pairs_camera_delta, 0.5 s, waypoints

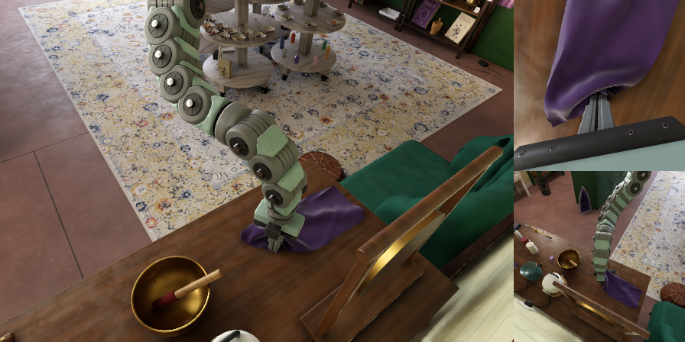R 47 197 855, -4 67 74, 89 36 -27, 2. Base. Camera 775, 5 -68 -74

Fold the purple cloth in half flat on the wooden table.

position x=+7 y=-22 z=+18 rotation rx=+0.7 ry=-10.4 rz=-11.0 grip=-1 | base forward=+0 left=+0 turn_left=+0.0
